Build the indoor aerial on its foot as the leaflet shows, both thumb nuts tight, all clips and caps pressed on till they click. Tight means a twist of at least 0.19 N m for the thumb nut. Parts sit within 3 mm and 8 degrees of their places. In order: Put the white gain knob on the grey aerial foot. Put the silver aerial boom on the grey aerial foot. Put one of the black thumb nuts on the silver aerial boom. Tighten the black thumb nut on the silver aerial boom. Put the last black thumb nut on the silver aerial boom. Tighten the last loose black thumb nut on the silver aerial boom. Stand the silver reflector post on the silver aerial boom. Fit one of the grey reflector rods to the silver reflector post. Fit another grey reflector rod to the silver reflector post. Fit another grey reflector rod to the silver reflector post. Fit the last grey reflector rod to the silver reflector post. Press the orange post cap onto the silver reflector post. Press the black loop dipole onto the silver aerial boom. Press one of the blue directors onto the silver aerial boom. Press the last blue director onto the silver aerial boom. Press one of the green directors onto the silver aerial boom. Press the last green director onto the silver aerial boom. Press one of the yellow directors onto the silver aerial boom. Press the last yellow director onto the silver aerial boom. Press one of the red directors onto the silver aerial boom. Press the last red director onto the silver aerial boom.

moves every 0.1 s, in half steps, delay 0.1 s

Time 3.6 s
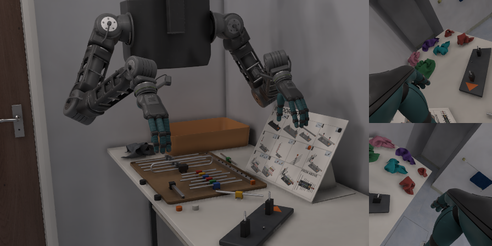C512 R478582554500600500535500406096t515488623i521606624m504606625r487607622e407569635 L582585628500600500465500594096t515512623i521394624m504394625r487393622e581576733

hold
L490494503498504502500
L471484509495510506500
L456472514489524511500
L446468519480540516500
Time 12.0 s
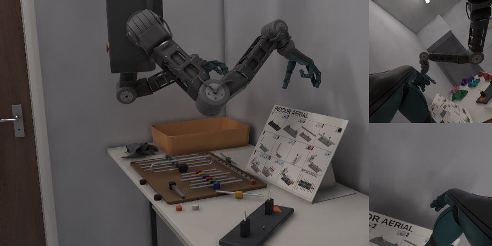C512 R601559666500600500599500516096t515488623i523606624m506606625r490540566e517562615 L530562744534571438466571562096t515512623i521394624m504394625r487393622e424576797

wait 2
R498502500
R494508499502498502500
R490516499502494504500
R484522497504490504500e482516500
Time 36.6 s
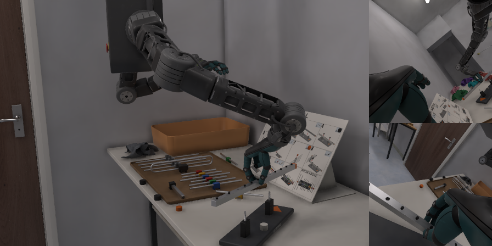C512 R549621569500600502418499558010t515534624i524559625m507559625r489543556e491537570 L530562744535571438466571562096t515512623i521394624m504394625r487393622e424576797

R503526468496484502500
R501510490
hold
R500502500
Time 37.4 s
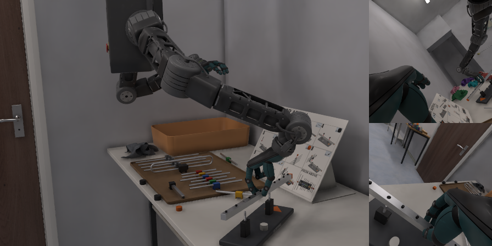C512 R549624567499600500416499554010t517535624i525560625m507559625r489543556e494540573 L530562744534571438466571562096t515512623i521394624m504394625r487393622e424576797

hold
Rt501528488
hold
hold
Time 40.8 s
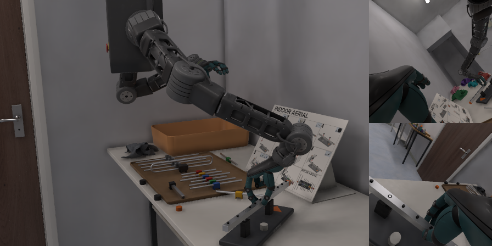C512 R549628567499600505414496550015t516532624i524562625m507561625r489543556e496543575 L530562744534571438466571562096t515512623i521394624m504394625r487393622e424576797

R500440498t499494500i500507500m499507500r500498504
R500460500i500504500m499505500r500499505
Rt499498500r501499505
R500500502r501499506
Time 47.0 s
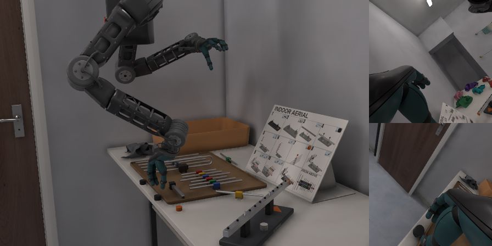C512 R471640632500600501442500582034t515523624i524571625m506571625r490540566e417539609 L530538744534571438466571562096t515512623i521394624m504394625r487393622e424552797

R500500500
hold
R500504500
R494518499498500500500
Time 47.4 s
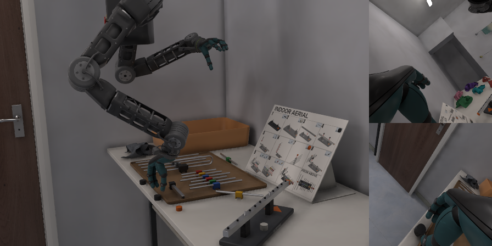C512 R471640632501600501442500582034t515523624i524571625m506571625r490540566e417539609 L530538744534571438466571562096t515512623i521394624m504394625r487393622e424552797

R492532501
R494542501e513516513
R498540500e517518514
R498524500
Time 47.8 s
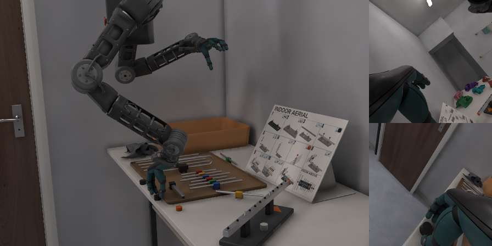C512 R469648632500600500442500582034t515523624i524571625m506571625r490540566e420542612 L530538744534571438466571562096t515512623i521394624m504394625r487393622e424552797

R500508500
hold
hold
Rt500505500i500497500m500495500
hold
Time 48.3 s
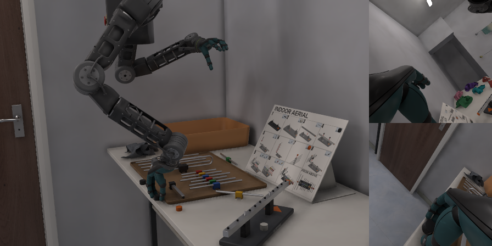C512 R469649632501600500442500582032t515524624i524570625m506570625r490540566e420542612 L530538744534571438466571562096t515512623i521394624m504394625r487393622e424551797

Ri500497500m500495500
Rt500504500i500497500m500495500
Ri500497500m500495500
Rt500503500i500497500m500495500
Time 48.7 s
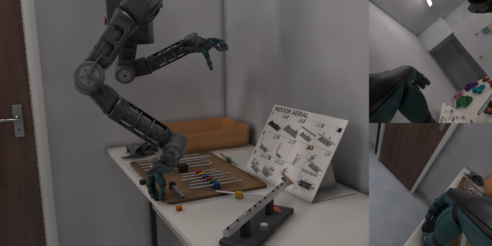C512 R469649632501600500442500582022t515529624i524567625m506564625r490540566e420542612 L530538744534571438466571562096t515512623i521394624m504394625r487393622e424551797

R500494500t500499500i500497501m500500499
R500478500i500497501m500501500
R505458492500502500500i500495500
R519442474500514500500i500493500
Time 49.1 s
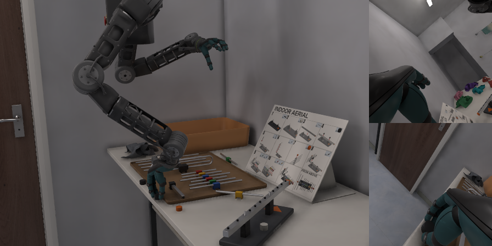C512 R470646632501600500442501582021t515527624i524563626m506564625r490540566e418540611 L530538744534571438466571562096t515512623i521394624m504394625r487393622e424551797

R537434451500530500500t500502499i500498499m500499499e483482492
R555438427500544500500t501510498i499497498m500495498r500500499e492492495
R569446410500554500500t502518495i498494497m500492497r500500497e507502493
R578454397500558500500t502521494i498490497m499491497e521512490
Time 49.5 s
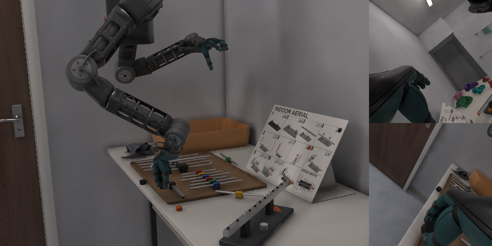C512 R480632618501600500469500595018t515529624i524562625m507562625r490540565e416538609 L530538744534571438466571562096t515512623i521394624m504394625r487393622e424552797

R578460395500558500500t502519494r500500497e529518489
R578466395500556500500r500500497e538520485
R580470395500556500500t502517495r500500497
R580472393500556500500t501512497i499492498m500495498r500500497
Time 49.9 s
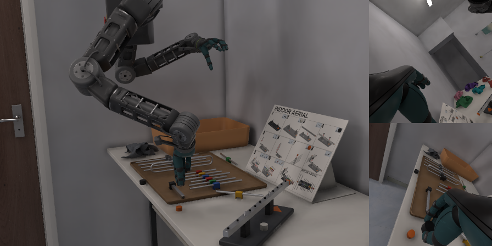C512 R494625598500600500505500600017t515530624i524562626m506562625r490540561e424542605 L530537744534571438466571562096t515512623i521394624m504394625r487393622e424552797

R580476393500556498500r500501497
R581480391498556498500t501514496i498492497m500494497r500501497
R581484391498556500500t502517495i498491497m500493497
R581488391498558500500t502519494i498490497m500492497r500501498
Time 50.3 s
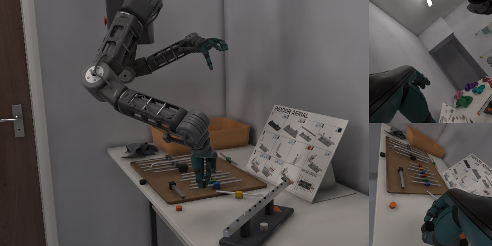C512 R514619573500600501549499587017t515530624i524561626m506561625r490541557e437545600 L530538744534571438466571562096t515512623i521394624m504394625r487393622e424552797

R581494391498560500500
R580504393498560500500i498490496r500502499
R574512398498558500500
R556526421498546500500
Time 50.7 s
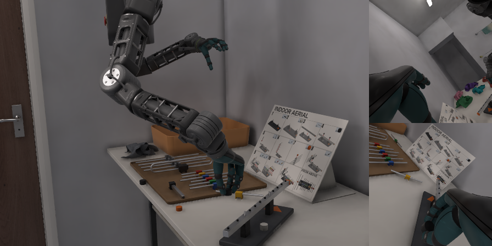C512 R528619553501600502578499563017t515530624i524561625m506561625r490543556e454546594 L530538744535571438466571562096t515512623i521394624m504394625r487393622e424552797

R535532449498530500500
R516524477496514500500
hold
Rt501515496i499492498m500494498
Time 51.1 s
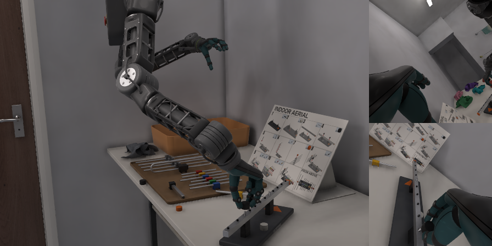C512 R535624544501600501589499546017t515530624i523561625m506561625r490543556e461546592 L530538744534571438466571562096t515512623i521394624m504394625r487393622e424552797

Rt500513497i499493498m500495498
R500502504
R499506512
R498512518t501513496
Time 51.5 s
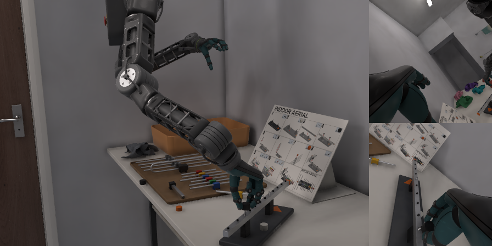C512 R535624544501600500588499547017t514530624i524561625m506562625r490543556e460546593 L530538744534571438466571562096t515512623i521394624m504394625r487393622e424552797

R497512512
R500510504
R500508498
R500510500
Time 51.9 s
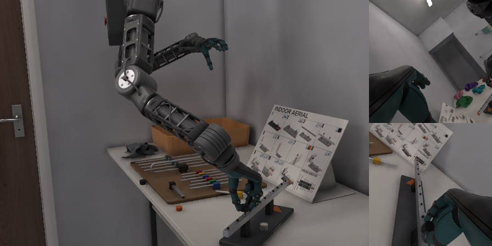C512 R535627546501600500588499547017t514530624i524561625m506562625r490543556e460547594 L530538744534571438466571562096t515512623i521394624m504394625r487393622e424552797

R500510500
hold
R500502500m500494497
hold
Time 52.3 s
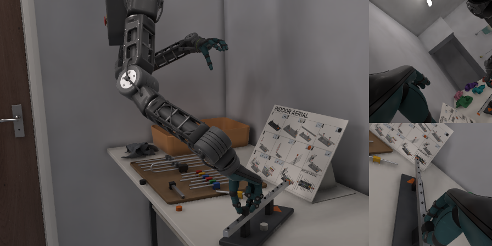C512 R535628546501600500588499547017t514530624i524561625m506562625r490543556e461547594 L530538744534571438466571562096t515512623i521394624m504394625r487393622e424552797

hold
hold
R500504500500532500500t502512497
R500506500500566500500i499493498
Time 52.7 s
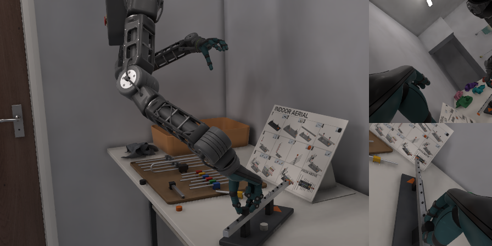C512 R535628546501600500592499539017t515530624i524561625m506562625r490543556e459548596 L530538744535571438466571562096t515512623i521394624m504394625r487393622e424552797

R498504504498592500500t501511497m500495498e450540580
R500502502498604498500t501513496
R500502502498606498500t502514496m500494498
R500500500498602498500t503515495i498492497m500493497e524542613
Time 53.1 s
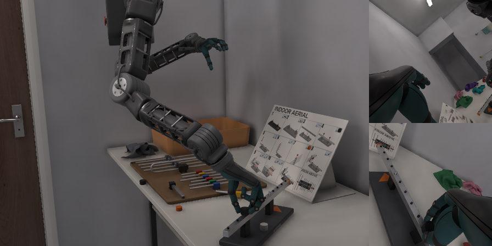C512 R535629546501600500598499479017t514530624i524561625m506562625r490543556e451556613 L530538744534571438466571562096t515512623i521394624m504394625r487393622e424551797

R500500500498598498500
R500500500498596500500
R500500500498594500500e582512588
R500500500498594500500e565502554
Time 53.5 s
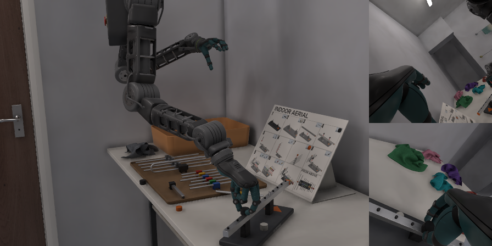C512 R535629546501600500561500421017t514530624i524561625m506562624r490543556e466562636 L530538744535571438466571562096t515512623i521394624m504394625r487393622e424552797

R500500500498594500500e554498525
R500500500500596502500e558496505
R500500498498598502500e578490499
R500500498498604500500
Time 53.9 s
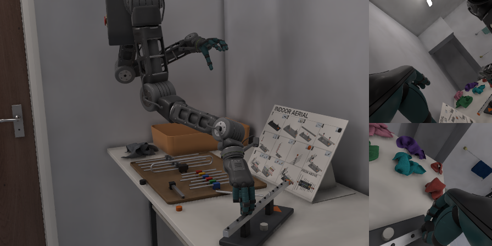C512 R535629546500600500488500401017t515530624i524561625m506562624r490543556e478561639 L530538744534571438466571562096t515512623i521394624m504394625r487393622e424552797

R498500498498608500500
R498500498500612500500
R498500496500614500500
R496502496500612500500
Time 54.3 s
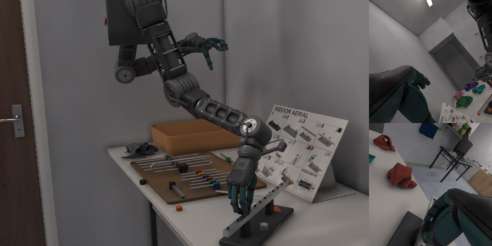C512 R535629547501600499427500431017t515529624i524561625m506561624r490543556e501553631 L530538745535571438466571562096t515512623i521394624m504394625r487393622e424551797

R496502496500610502500t502515496i499493498m500495498
R496500498502586502500
R496500498502544500500
hold
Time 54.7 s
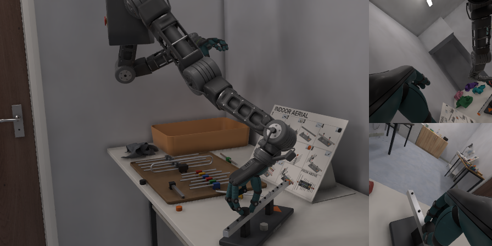C512 R535629546499600500400499493017t512529624i524560625m506562624r490543556e511542614 L530538744535571438466571562096t515512623i521394624m504394625r487393622e424552797

Rt505516496i499495499
hold
R498500498500498500500t503508498i499497499m500497499
R502496498500496500500t499500500i500500499m500499500
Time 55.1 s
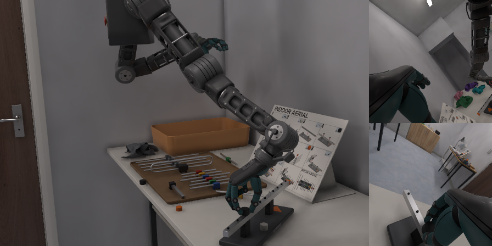C512 R535629547499600500400499494017t513529624i524560625m506562624r490543556e511542614 L530538744534571438466571562096t515512623i521394624m504394625r487393622e424552797

R504492498500486502500t499498500i500502500m500502500
R504490498500470502500t499496500i500504500m500504500
R504496500500454500500t501493500i500510500m500508500r500499502
R502506502502444500500t502495500m500508500r500498506
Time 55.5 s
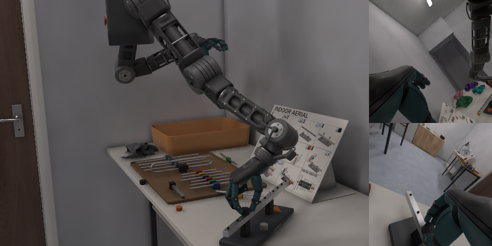C512 R536627546499600499402498479025t512525624i524564625m506566625r490543556e509546621 L530538744534571438466571562096t515512623i521394624m504394625r487393622e424552797

R500508502502452500500r500497507
R500504502500476500500m500502500r500498506
Rt501500500r500499504
Rr500500503
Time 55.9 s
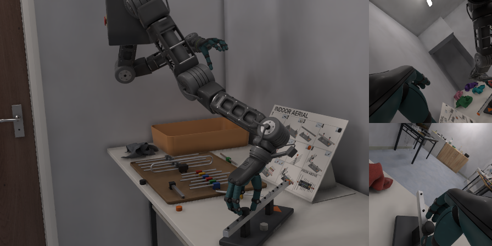C512 R535628547499600500411499454036t514521624i524571625m506573625r490540564e505550626 L530538744534571438466571562096t515512623i521394624m504394625r487393622e424551797

hold
R500500500500490500500
R500498500500472500500
R500498502500452502500
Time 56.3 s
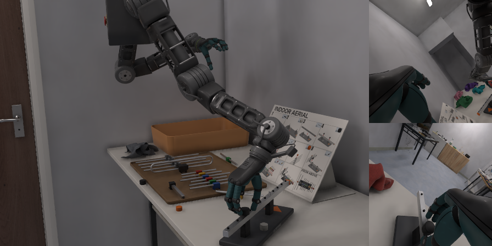C512 R536628546499600499414499449036t515521624i524571625m506573625r490540566e503551629 L530538744534571438466571562096t515512623i521394624m504394625r487393622e424552797

R500502502500440502500
R500504502500450500500
R498502500500474500500
hold
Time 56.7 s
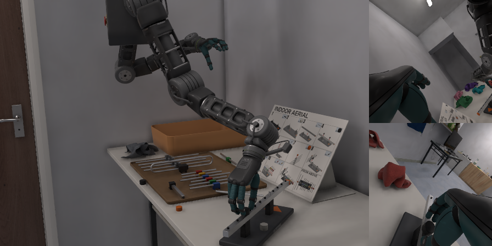C512 R535629547499600499438498422036t515521624i524571625m506573625r490540566e495556635 L529538744534571438466571562096t515512623i521394624m504394625r487393622e424551797

hold
R500500500
R500500500500502500500t500504500i500496500m500496500
R500500500500504500500
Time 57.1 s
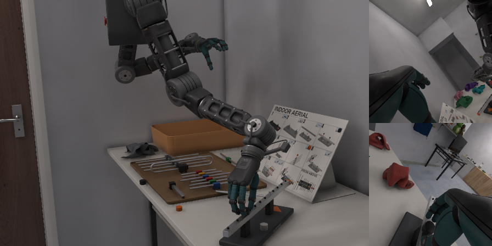C512 R535629547499600499438498422035t515522624i524571625m506572625r490540566e495556635 L530538744534571438466571562096t515512623i521394624m504394625r487393622e424552797

R498502498500508498500t500504500i500496500m500496500
R498502498500510498500t500503500i500496500m500496500
R500500500500512500500t500503500i500496500m500496500
R502498500500518500500t500503500i500496500m500496500
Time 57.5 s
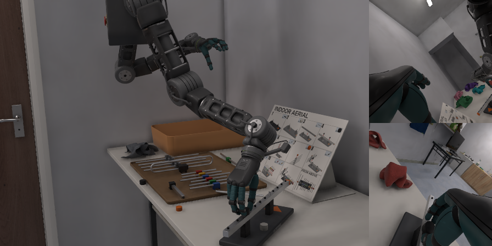C512 R535629546500600499433499425025t515526624i524566625m506567625r490540566e497555634 L530538744534571438466571562096t515512623i521394624m504394625r487393622e424552797

R500500500500532500500t500503500i500496500m500496500
R498500498500550500500t500503500i500496500m500501500
R500500498500568500500t500499500i499500500m500501500
R498502498500582500500t501506498i499499499m500498499r500500499
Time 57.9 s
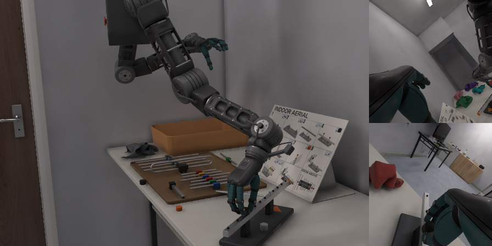C512 R535629546499600499415499447020t514528624i524561625m507565625r490540566e505550626 L530538744534571438466571562096t515512623i521394624m504394625r487393622e424552797

R498500498500570500500t502511497i499496498m500494498r500500497
R498498500500536500500
R498500500500510500500t502511497i500495499m499494498r500500497
Rt502509498i499496499m499495499r500500497
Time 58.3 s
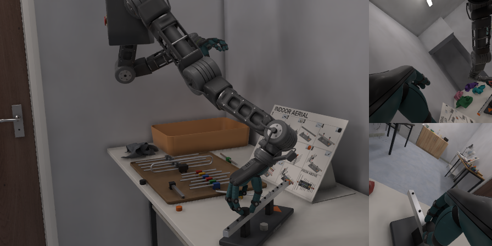C512 R535629546499600500401499484018t515529624i524561625m507564625r490540563e510544616 L530538744534571438466571562096t515512623i521394624m504394625r487393622e424552797

Rt501511497r500500497
R500498500t501506499i500498499m500498499r500500499
R500496500500496500500t501500500i501500500m501500500r500500502
R500494500500486500500t500498500i500502500m501502500
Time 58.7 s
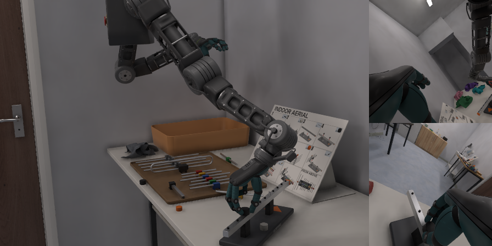C512 R535629546499600500401499483019t515529624i524561625m506564625r490540560e510544617 L530538744534571438466571562096t515512623i521394624m504394625r487393622e424552797

R500492500500470500500t500496500i500504500m500504500
R502496502500456500500t500494500i500508500m500507500r500500501
R502506504500444502500i500508500r500500502
R500508502500452502500m500503500r500500503
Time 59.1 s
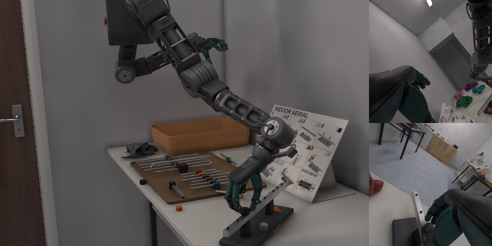C512 R535628546499600499408499460030t515524624i524567625m507570625r490540563e505550626 L530538744534571438466571562096t515512623i521394624m504394625r487393622e424551797

R500504500500476500500
Ri500501501
hold
R500502502500500500500
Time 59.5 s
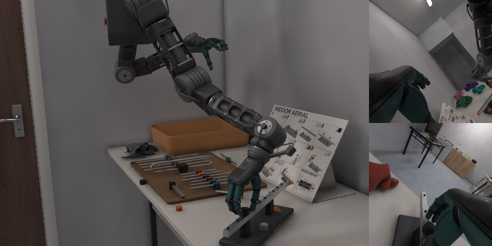C512 R536629546499600499416499445035t515522624i524571625m507571625r490540565e503552628 L530538744534571438466571562096t515512623i521394624m504394625r487393622e424551797

R500500502500482500500
R500496502500452500500
R500494504500424502500
R500494504500404502500
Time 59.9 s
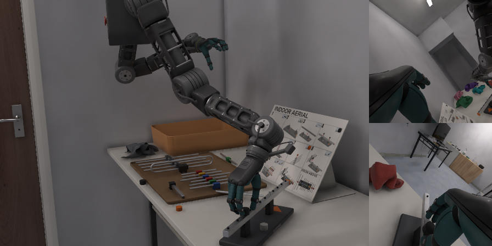C512 R536628546500600499431499428035t515522624i524571626m507571625r490540566e495556635 L530538744534571438466571562096t515512623i521394624m504394625r487393622e424552797

R500494500500394500500e383536525
R500496502500392500500e370528498
R498500502500394500500
R500500502502394500500
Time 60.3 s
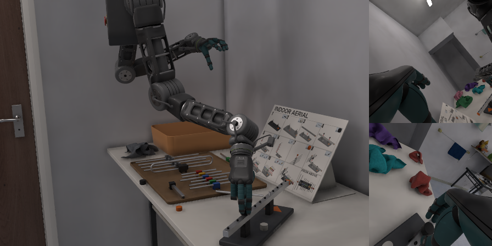C512 R535628547500600499508499400035t515522624i524571626m507571625r490540566e470562636 L530538744534571438466571562096t515512623i521394624m504394625r487393622e424551797

R500498500502396500500
R498498500502402498500
R498500500502408498500
R498504500502416498500
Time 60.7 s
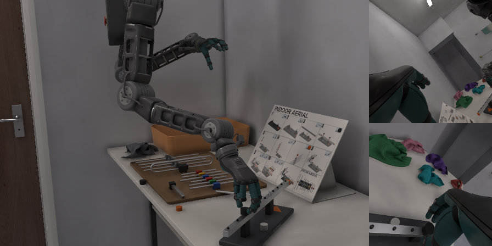C512 R535627547500600499572499431035t515522624i524571626m507571625r490540566e447556617 L530538744534571438466571562096t515512623i521394624m504394625r487393622e424551797

R498508498502424500500e455436381
R498508500504430500500e480438394
R498506498504450500500
R498502496502478498500
